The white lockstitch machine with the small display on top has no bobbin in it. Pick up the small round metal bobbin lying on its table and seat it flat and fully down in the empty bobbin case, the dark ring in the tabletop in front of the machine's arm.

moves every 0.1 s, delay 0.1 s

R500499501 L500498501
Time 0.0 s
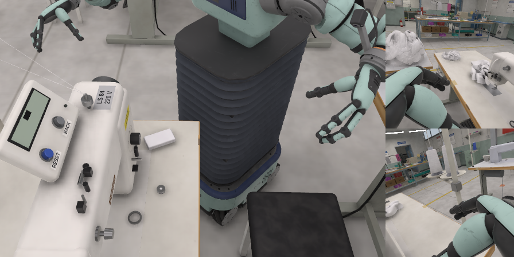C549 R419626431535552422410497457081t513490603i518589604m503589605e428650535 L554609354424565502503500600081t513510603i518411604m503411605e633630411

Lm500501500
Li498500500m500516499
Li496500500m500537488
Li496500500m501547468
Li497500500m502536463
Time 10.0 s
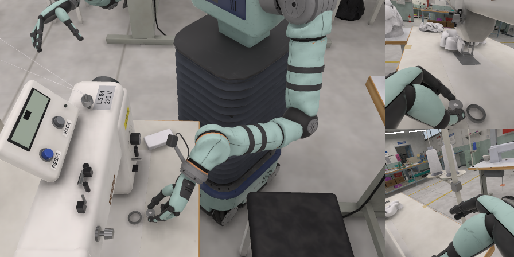C549 R419626431536552422410497457081t513490603i518589604m503589605e428650535 L477678344424565494492500600007t514473604i513444606m505463556e571669406

L484501501
L486503501
L489503501
L494503501
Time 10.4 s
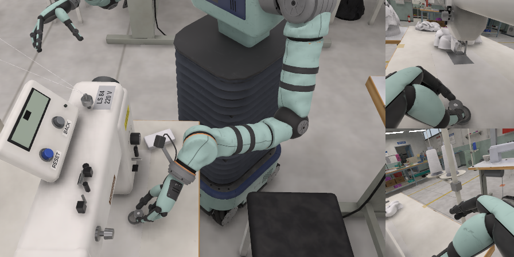C549 R419626431536552422410497457081t513490603i518589604m503589605e428650535 L470679344424565494492500600007t514473604i513444606m505463556e565669406

L497503501
L499503500
L500503500
L501502500
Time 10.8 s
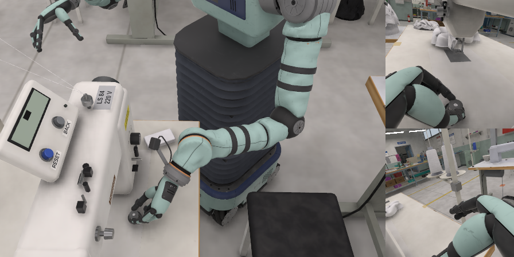C549 R419626431536552422410497457081t513490603i518589604m503589605e428650535 L469681344424565494492500600007t514473604i513444606m505463556e564669406

L501501501
Lt500494499i501507498
Lt500493499i501508498
Lt501492498i501509497m500499499
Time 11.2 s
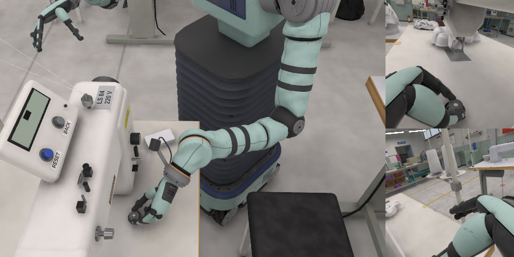C549 R419626432536552422410497457081t513490603i518589604m503589605e428650535 L469681344424565493492501600007t513473604i513444606m505463556e564669406

Lt501490497i501510497m500499498
Lt501492498i501508498m500500499
Lt500498500i500503500m500501500
Lt500501500i500499500m500501501
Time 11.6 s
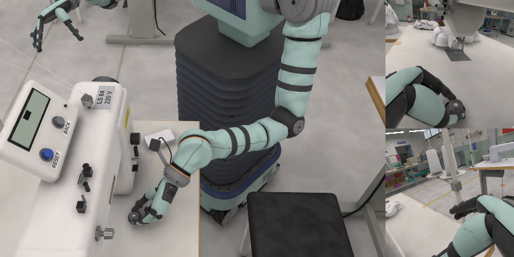C549 R419626431536552422410497457081t513490603i518589604m503589605e428650535 L469682344424565493492501600007t513473605i514445605m505463554e564669406

Lt500502500i500498500
Lt500502500i500497500m500500501
Lt500502500i500497500
Lt500504499i500494500
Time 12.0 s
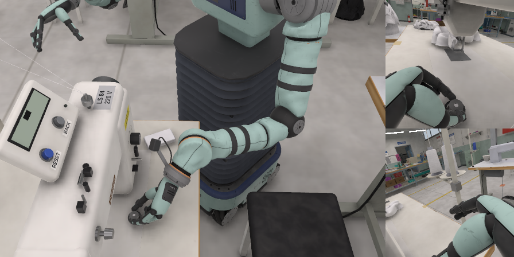C549 R419626431536552422410497457081t513490603i518589604m503589605e428650535 L469682344424565493492501600010t513476605i514444605m505463555e564669406

Lt500503500
Lt500503500
Li499501500
L501497500t500502500m500500501
